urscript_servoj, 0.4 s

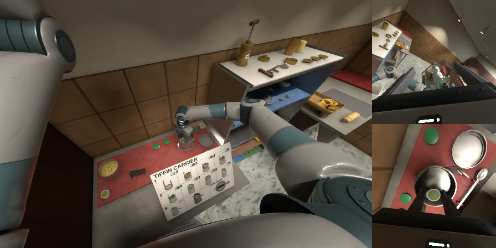R joints 68 26 -95 85 -110 74 -58, 619 -132 78, 0 0 -100, -87 -50 0, 48. L joints 104 -6 -6 96 101 -93 70, 342 -88 990, -23 -94 -24, -63 -5 77, 128. Torso joints 934. Head -15 48. Camera 134 -21 807, 64 -17 -75, -26 -97 0
servoj([1.1800, 0.4592, -1.6600, 1.4837, -1.9154, 1.2855, -1.0048]) # right
rq_move(160) # right
servoj([1.8078, -0.0965, -0.1133, 1.6691, 1.7692, -1.6256, 1.2299]) # left
rq_move(0) # left
set_torso([0.934])
set_head([-0.2612, 0.8361])

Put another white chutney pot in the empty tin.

servoj([1.1855, 0.4605, -1.6588, 1.4881, -1.9112, 1.2922, -1.0038]) # right
